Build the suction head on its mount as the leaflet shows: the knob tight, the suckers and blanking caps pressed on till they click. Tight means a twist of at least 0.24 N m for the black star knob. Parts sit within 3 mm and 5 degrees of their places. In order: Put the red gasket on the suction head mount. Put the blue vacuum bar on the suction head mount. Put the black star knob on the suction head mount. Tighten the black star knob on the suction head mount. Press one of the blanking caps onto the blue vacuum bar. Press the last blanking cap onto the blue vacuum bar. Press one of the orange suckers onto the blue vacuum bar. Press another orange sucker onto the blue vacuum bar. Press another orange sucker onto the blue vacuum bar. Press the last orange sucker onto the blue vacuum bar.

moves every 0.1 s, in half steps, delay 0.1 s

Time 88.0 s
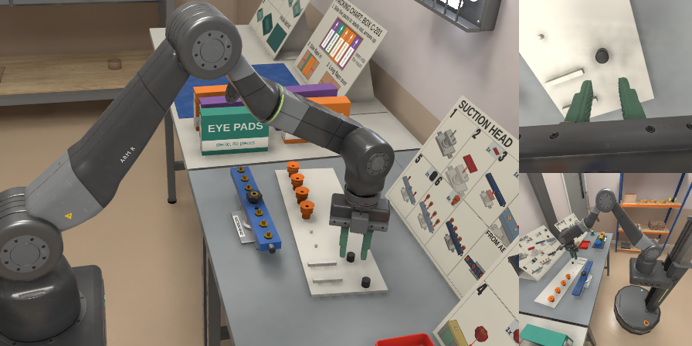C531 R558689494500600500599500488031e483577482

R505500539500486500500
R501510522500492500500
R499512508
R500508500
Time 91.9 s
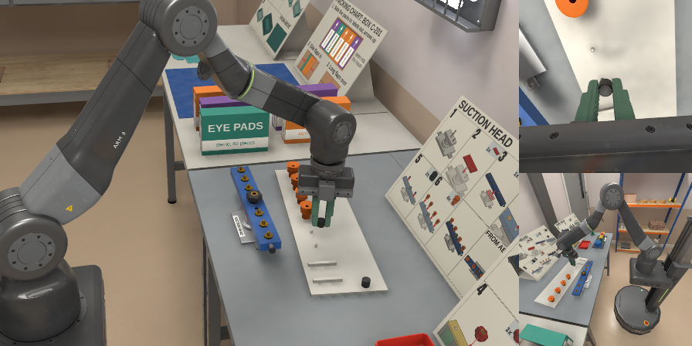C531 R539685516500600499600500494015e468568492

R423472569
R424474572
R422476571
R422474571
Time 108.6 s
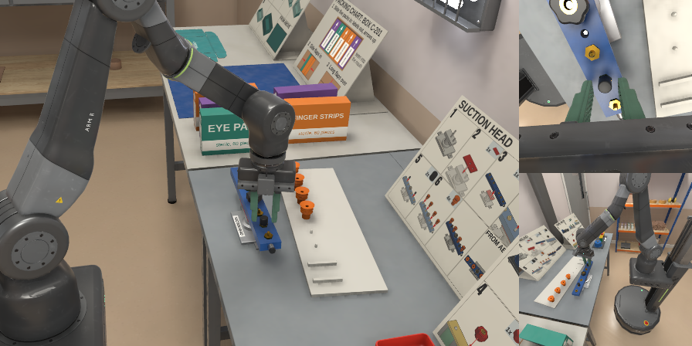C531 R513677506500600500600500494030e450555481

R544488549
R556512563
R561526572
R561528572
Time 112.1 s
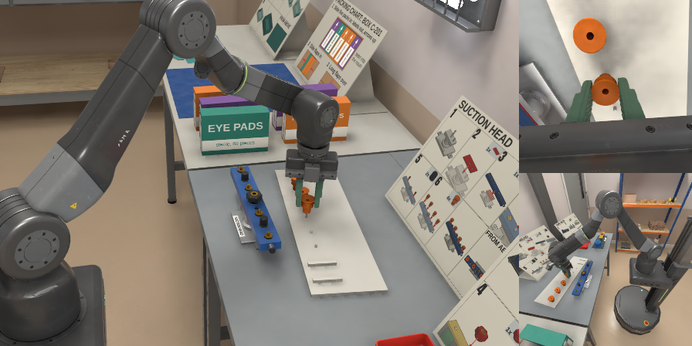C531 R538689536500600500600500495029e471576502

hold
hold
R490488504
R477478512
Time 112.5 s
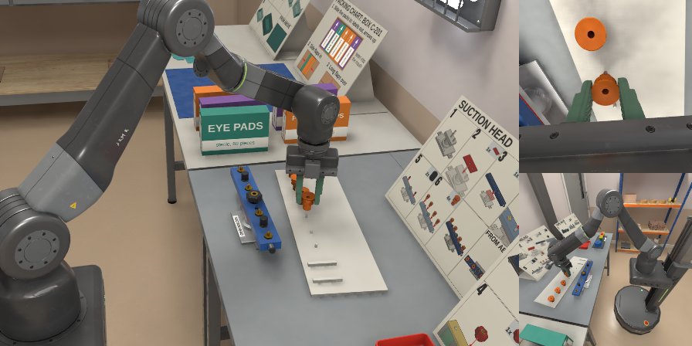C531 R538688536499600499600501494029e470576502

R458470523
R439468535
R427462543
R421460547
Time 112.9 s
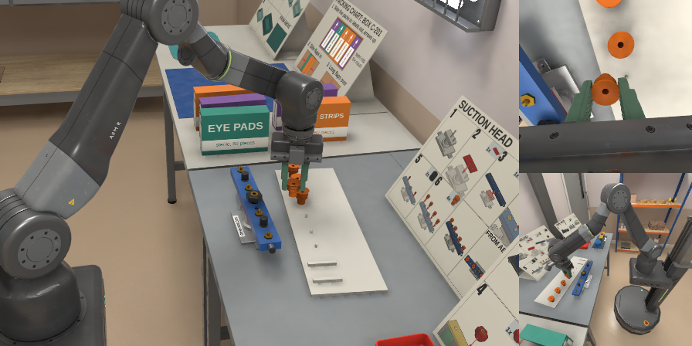C531 R526681543500600499600500494029e461570503

R419460548
R419462548
R424462546
R431468540
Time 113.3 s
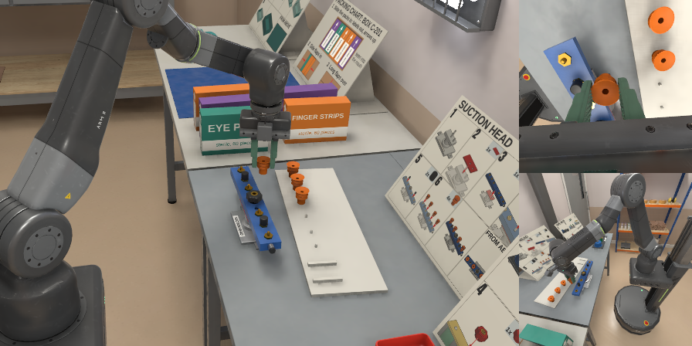C531 R508673554500600499600500495029e449564503

R445484531
R463502521
R480514511
R492516503
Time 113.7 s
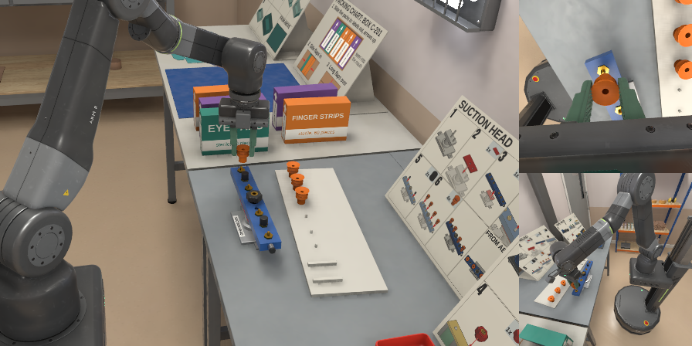C531 R500672559500600499600500494029e445563504

R499510497
hold
hold
hold
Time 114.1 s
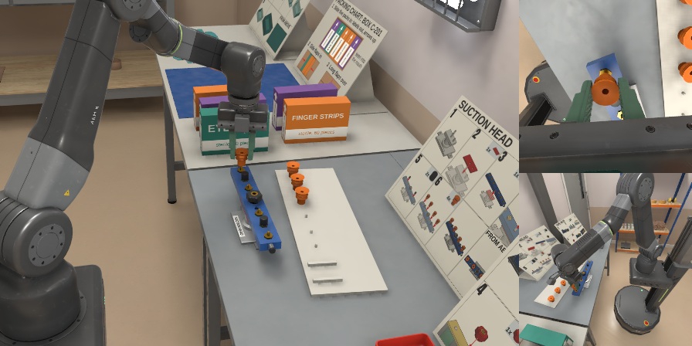C531 R500674559499600500600501494029e445563505

R498500499
R498502499
R498502499
R497502497
R497504497
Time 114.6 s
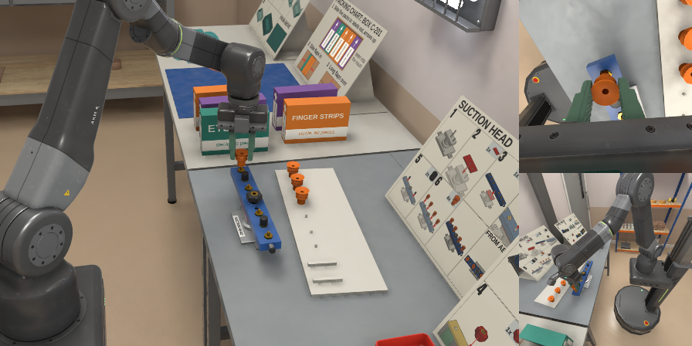C531 R500675559499600499600501495029e445564506

R499504497
R499506497
R499506497
R499506497
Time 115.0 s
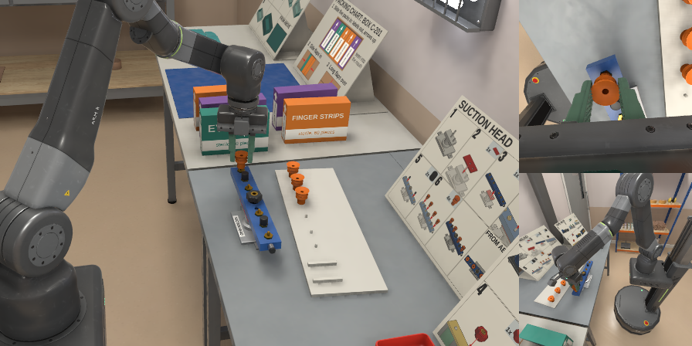C531 R500676559499600499600500495029e446564506

R499508497
R499508497
R498508499
R496508498
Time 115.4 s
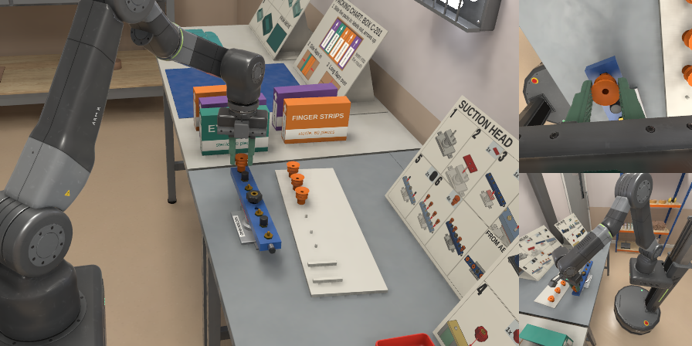C531 R500678559500600499600500494029e446565507

R496510498
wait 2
R498508499
R498504499
R498502499
R496498498
R498496499
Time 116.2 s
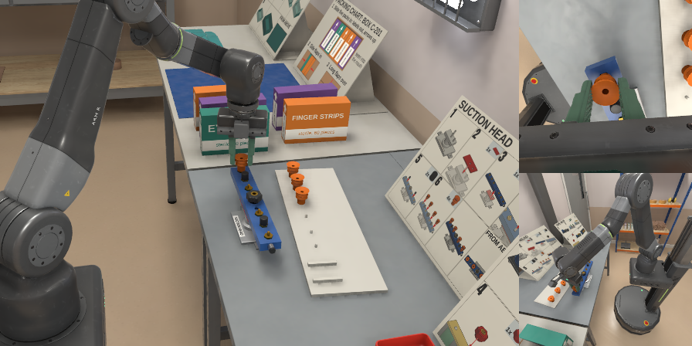C531 R500678559500600500600500495029e446565507

hold
R498494499
hold
hold
R498496499
R498500499502500501516
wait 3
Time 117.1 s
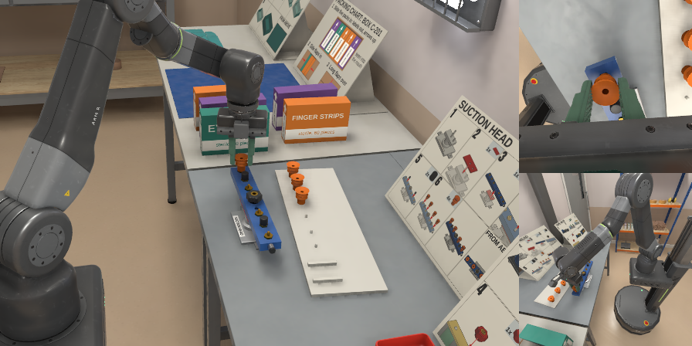C531 R500678559500600500600500495029e446564507

hold
hold
hold
hold
hold
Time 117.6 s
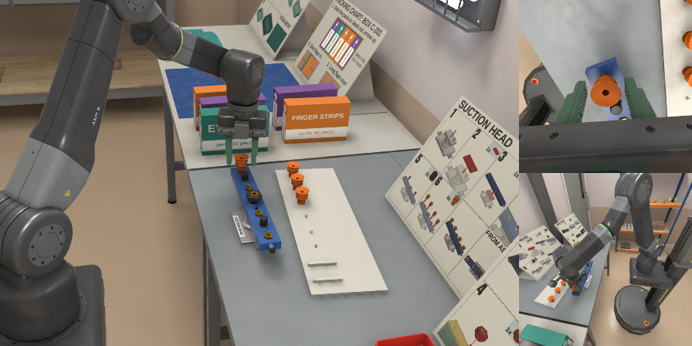C531 R500678559500600500600500495045e446565507

R497480497
R499460497500500500505
R510446496
R530446491
R560472482
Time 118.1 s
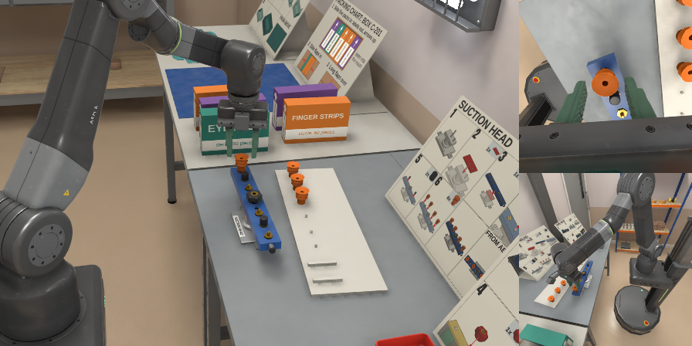C531 R501671559500600500600500495045e445562504

R586506476500500500505
R599528472500500500497
R599534472
R592538474
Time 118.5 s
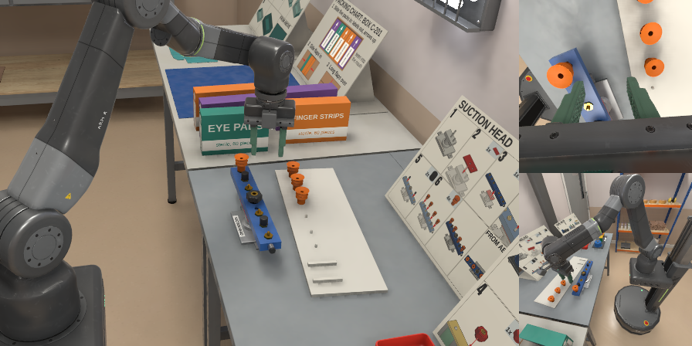C531 R520671555499600500600501495048e457569505

R580544475
R554550481
R531550489
R510540496
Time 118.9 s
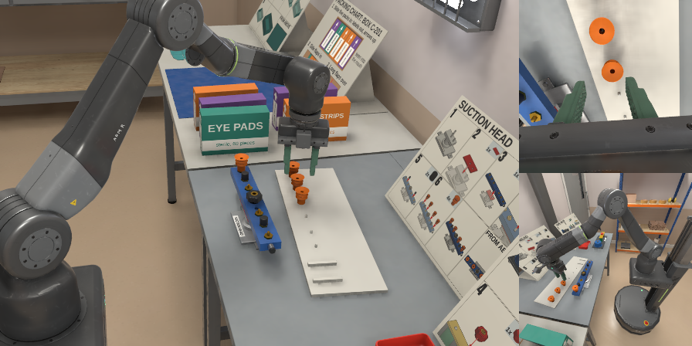C531 R534680551499600500600501495047e466576507

R501526498
R498512499
hold
hold
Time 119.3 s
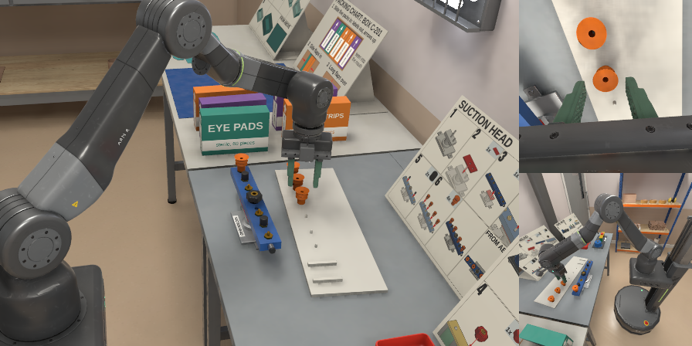C531 R536687551500600500600500495047e469579509

hold
R499512497
R499524497
R498528499
R498522499
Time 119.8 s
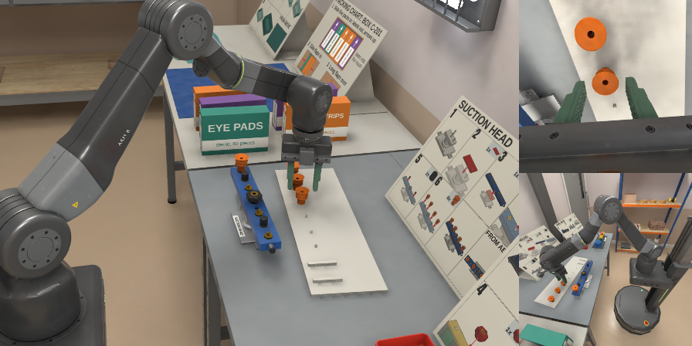C531 R536690551500600500600500495047e470581510

R497516497
R499512497
R499506497
hold
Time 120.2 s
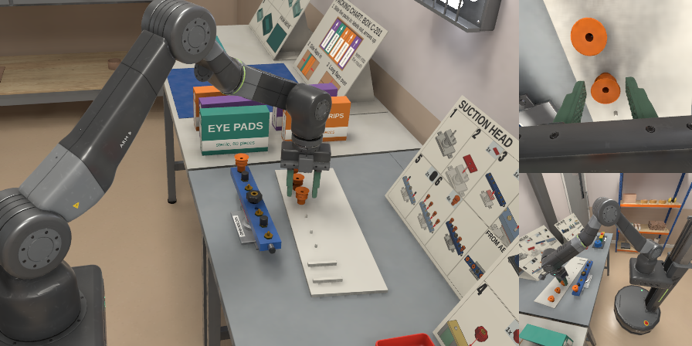C531 R536694551500600500600500495047e471582511

hold
R498498499500500500460
R498498499500500500460
R499498497500500500460
R499498497
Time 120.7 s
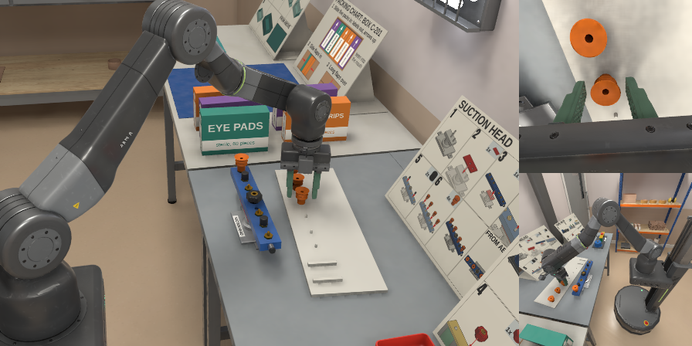C531 R536694551500600500600500495047e471583511

R499498497500500500460
hold
R499496497
R499484497
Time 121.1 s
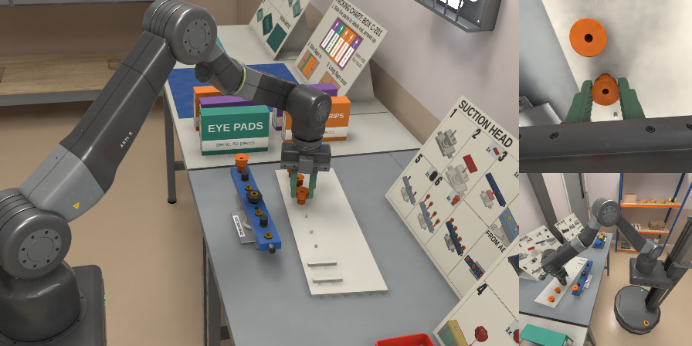C531 R536694551499600500600501495030e471583511

R498472499
R498468499
R499474497
hold
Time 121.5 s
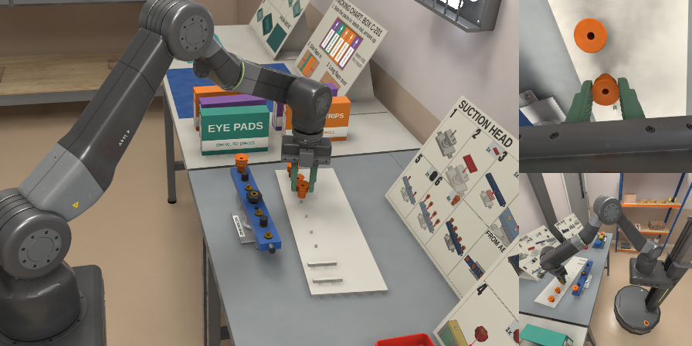C531 R536689551500600500600500495029e469580510

R499494497
hold
hold
R485490494
R470482489
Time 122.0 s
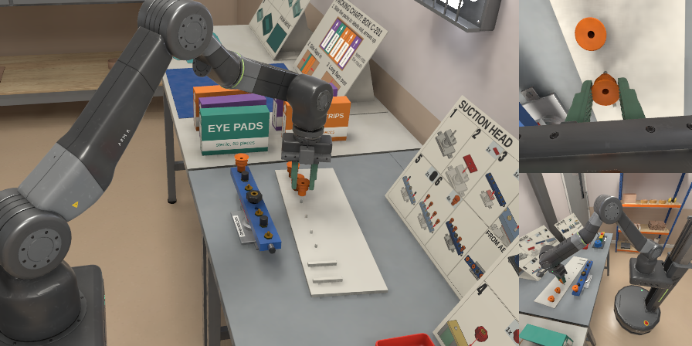C531 R536688551499600500600501495029e469580509

R449468483
R434458476
R423450472
R417448469
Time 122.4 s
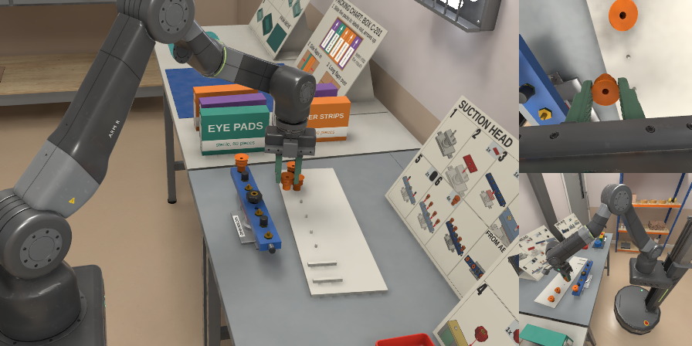C531 R522680546500600500600500495029e459568503

R419450470
R427456473
R441474479
R456494486
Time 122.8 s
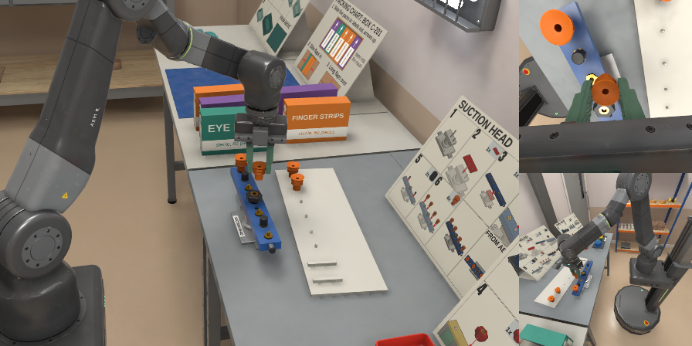C531 R507671540500600500600500495029e447559495

R477510492
R493514497
R499510497
hold
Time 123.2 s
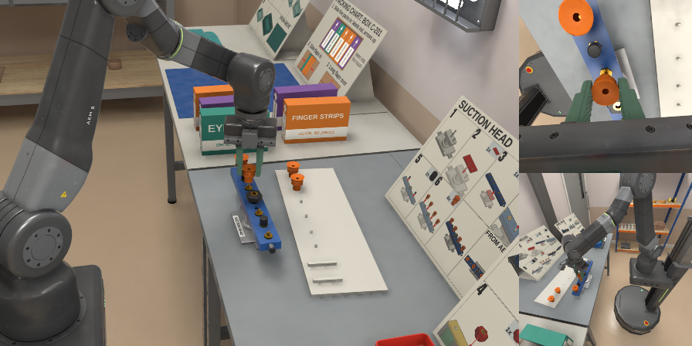C531 R504673540499600500600500495029e446558495

hold
hold
R498500499
R498502499
R501504498
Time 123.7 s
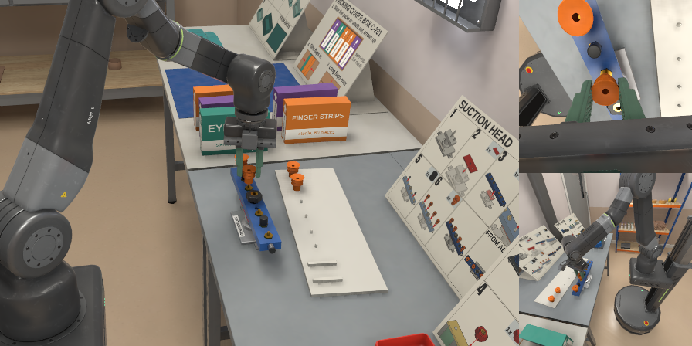C531 R504674540500600500600500495029e446558495

R501504498
R499504497
R497504497
R499504497
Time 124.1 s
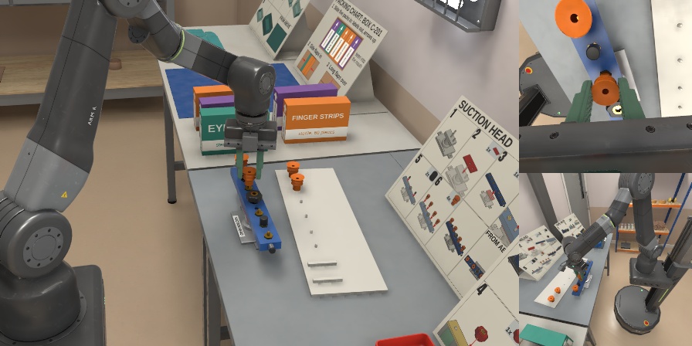C531 R504675540500600500600500495029e446559496

R498506499
R498506499
R499508497
R499508497
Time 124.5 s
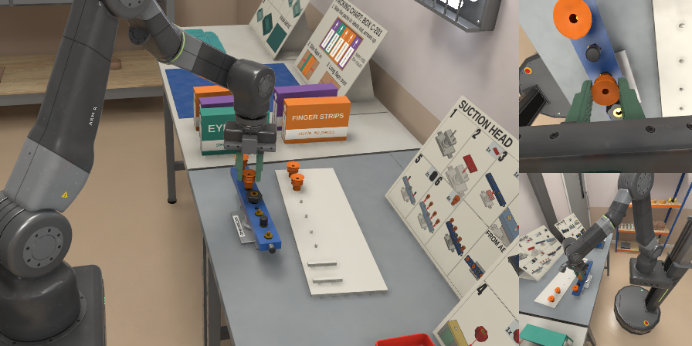C531 R504677540500600500600500495029e447559497

R499510497
R498508499
R498512499
hold
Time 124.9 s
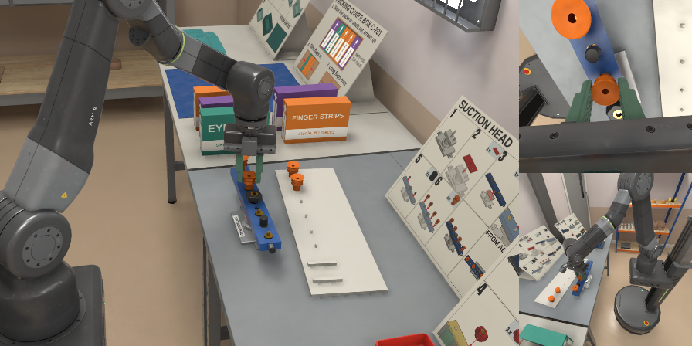C531 R504677540500600500600500495029e447560497

hold
R498508499
R498506499
R498504499
R498500499
R496498498
R496496498
hold
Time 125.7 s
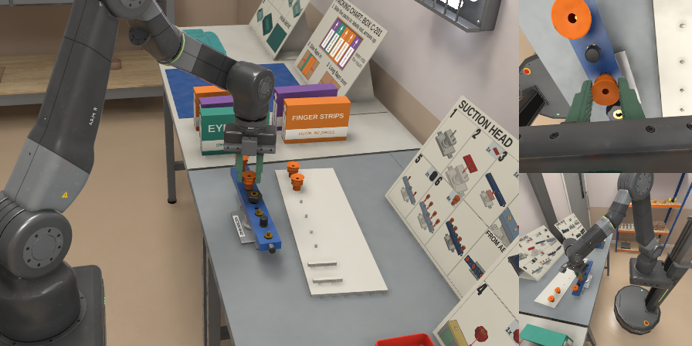C531 R504677540500600500600500495029e447560497

hold
hold
R496498498
R498500499500500500516
R498502499
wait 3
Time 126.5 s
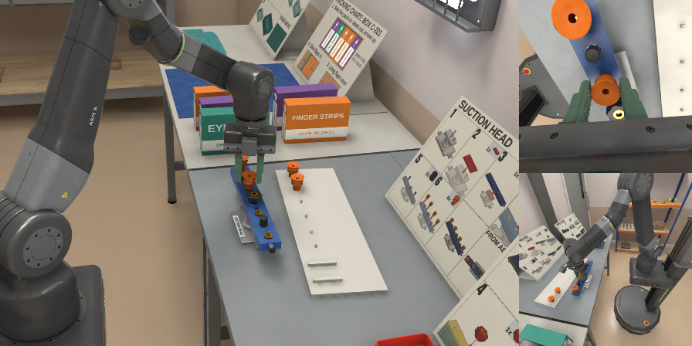C531 R504678540500600500600500495045e447560497

hold
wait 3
R497480497
R498460499500500500505
R505444504
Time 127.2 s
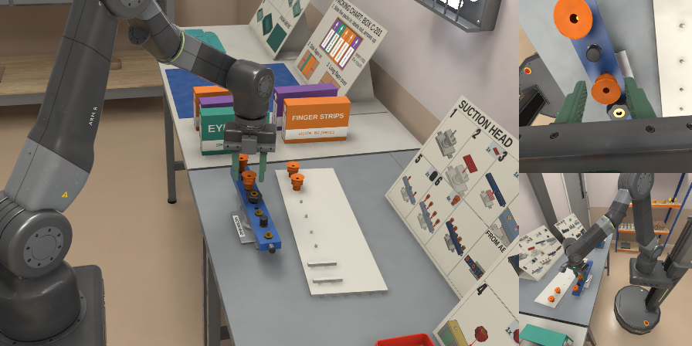C531 R504675540500600500600500495045e447559497

R517442512
R541474531
R565512552500500500497
R576542561
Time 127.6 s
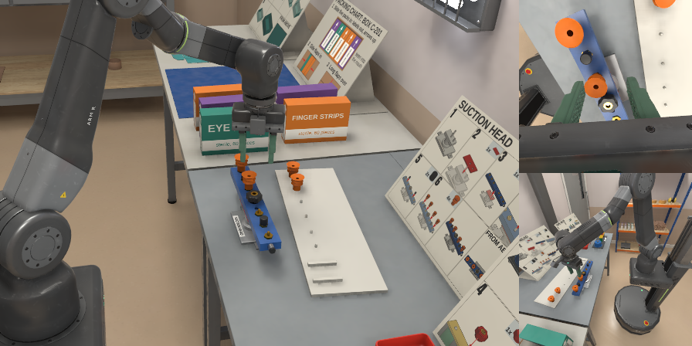C531 R512668547500600500600500495050e450562499

R576550561
R573548557
R569544553
R558540547
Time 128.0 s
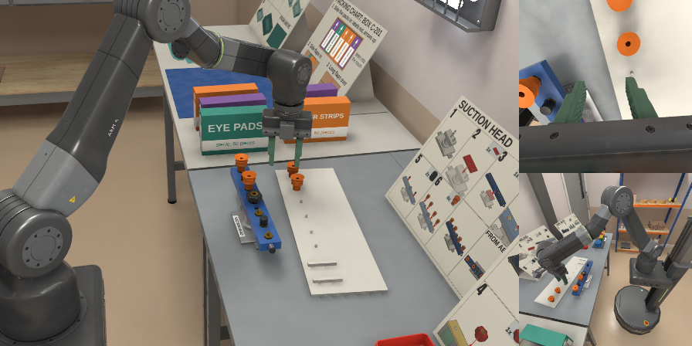C531 R528679560500600499600500495048e463577511

R544536534
R524530519
R507524505
R498512499
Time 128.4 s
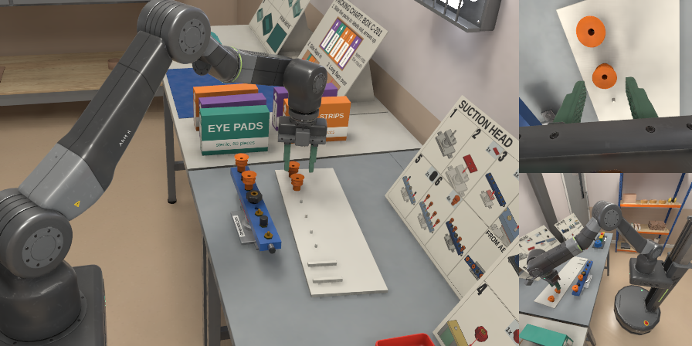C531 R535685566500600499600500495048e468585516

hold
hold
R498510499
R498524499
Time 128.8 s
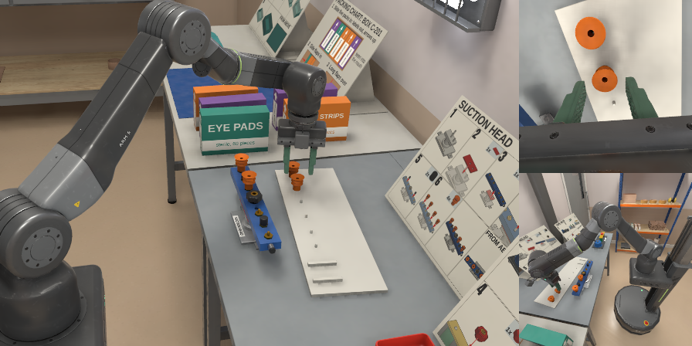C531 R535687566500600500600500495048e468585517

R496528498
R497522497
R497518497
R499514497
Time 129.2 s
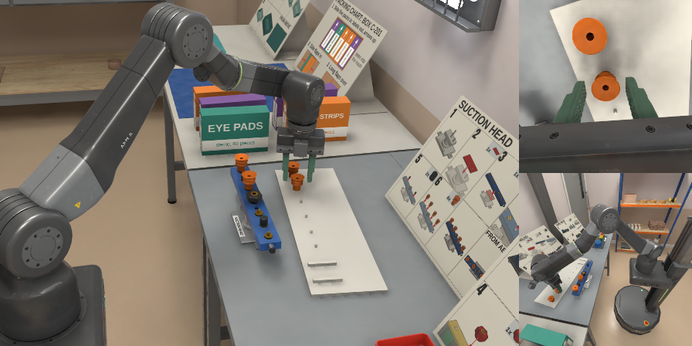C531 R534692566500600500600500495048e469587518

hold
R499500497
R499498497502500501460
R499498497502500501460
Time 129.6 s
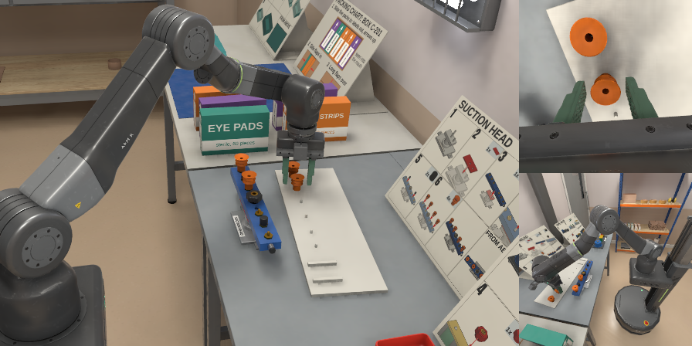C531 R534694566500600500600500495048e470588518

R499498497500500500460
R498498499500500500460
R498498499500500500490
R499498497500500500490
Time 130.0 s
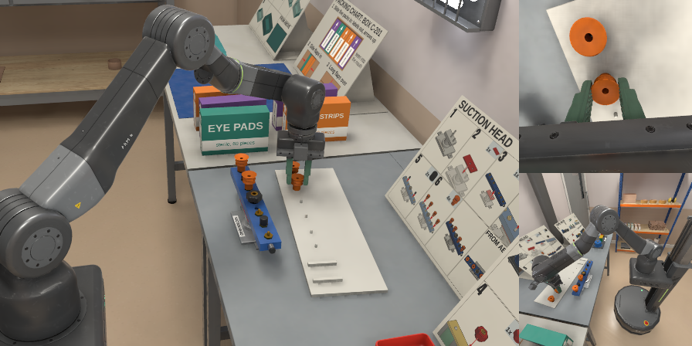C531 R534694566500600500600500495030e470588518

R499496497500500500490
R499484497
R498470499
R496468498
R496476498
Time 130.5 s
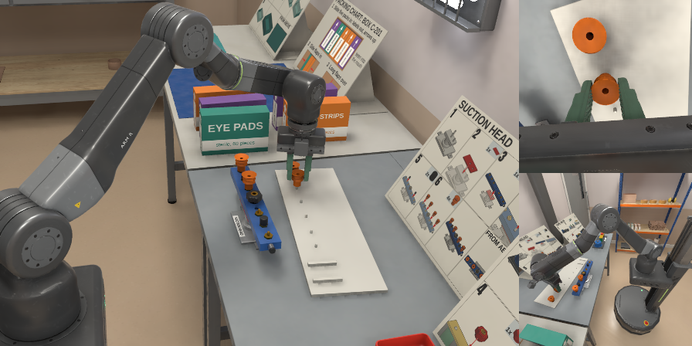C531 R534690566500600500600500495030e469587518

R499486497
hold
R499496497
hold
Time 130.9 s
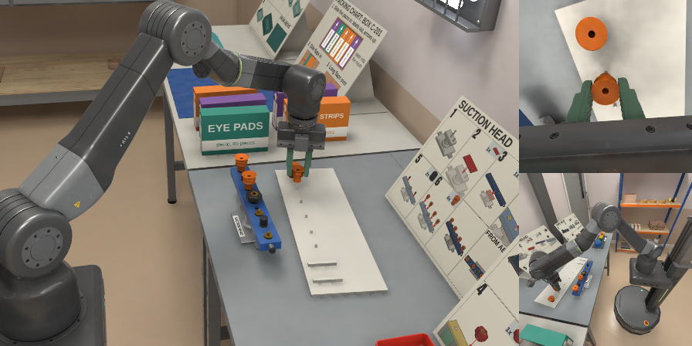C531 R534688566499600500600501495030e468586517

hold
hold
R497482497
R496466490
R482458462
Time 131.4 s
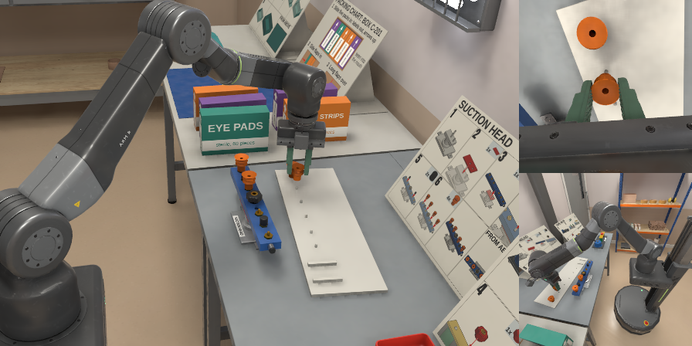C531 R534686566499600500600500495030e468585517

R467462434
R458462415
R454464409
R452466403
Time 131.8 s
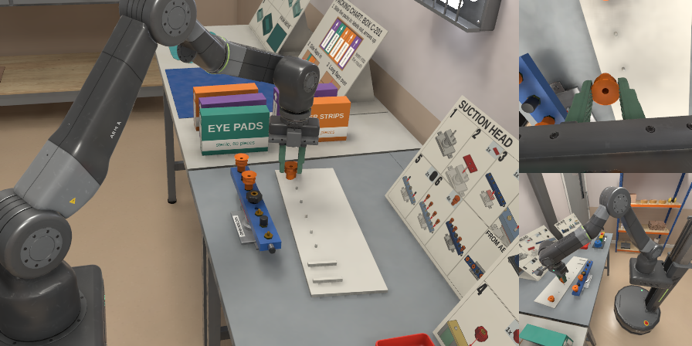C531 R526677549500600500600500495030e460570504

R452466403
R451466405
R452468408
R454472413
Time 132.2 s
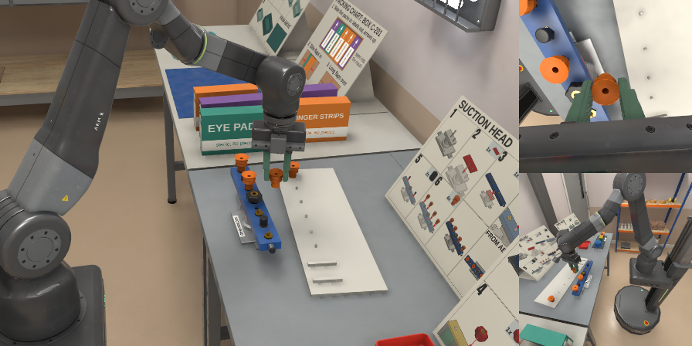C531 R518671531500600500600500495030e453561493

R460478420
R470502442
R481524464
R491528485
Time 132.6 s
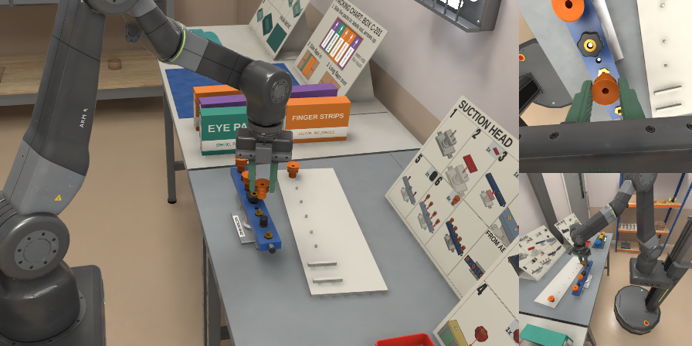C531 R510670515500600500600501495030e446554483

R495522496
R498512499
hold
hold
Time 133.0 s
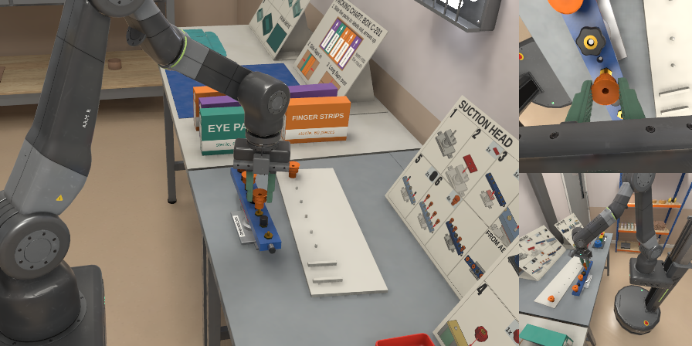C531 R510673515499600500600501495030e447555484

hold
R498500499
R498502499
R498504499
R498504499
R498504499
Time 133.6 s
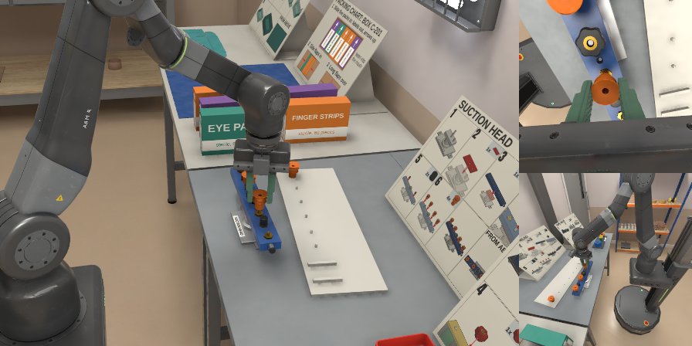C531 R510674515499600500600501495030e448555484

R499504497
R499506497
R498506499
R496508498
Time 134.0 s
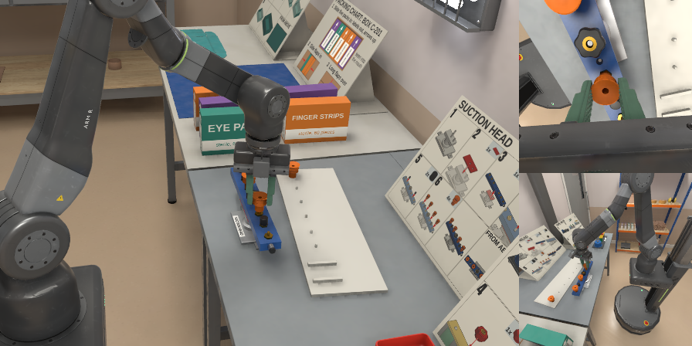C531 R510676515499600500600501495030e448555485

R496508498
R498510499
R498510499
R498510499
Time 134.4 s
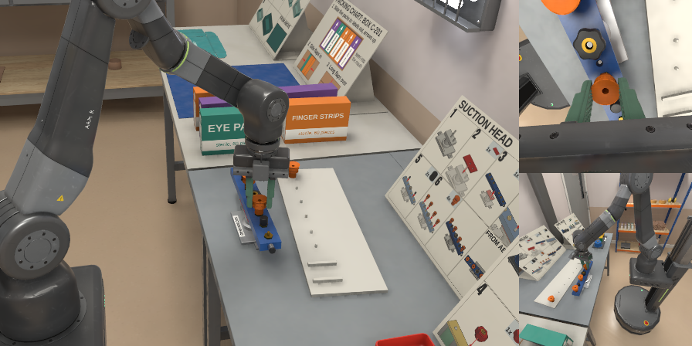C531 R510677515500600500600500495030e449556485

R496512498
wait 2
R496510498
R496506498
R496504498
R496500498
R496498498
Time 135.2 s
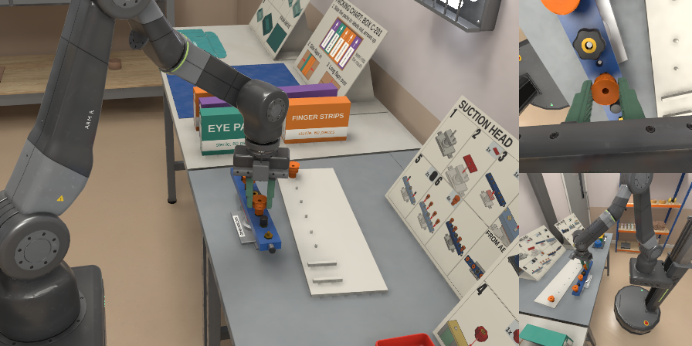C531 R510677515500600500600500495029e449556485

R496496498
hold
hold
hold
R496498498
R496500498500500500516
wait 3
